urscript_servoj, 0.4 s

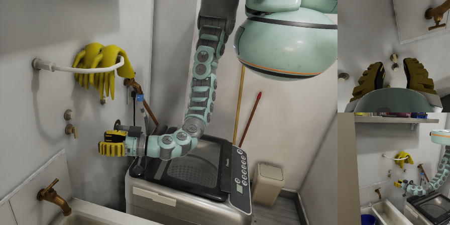R joints -74 8 -8 12 -111 -24 109, 491 394 1070, 97 24 1, -24 97 5, 41. Torso joints 790. Camera 188 894 1473, 20 -87 -46, -96 -26 8
servoj([-1.2924, 0.1461, -0.1398, 0.2102, -1.9353, -0.4202, 1.9077])
rq_move(134)
set_torso([0.790])

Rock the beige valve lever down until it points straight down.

halt
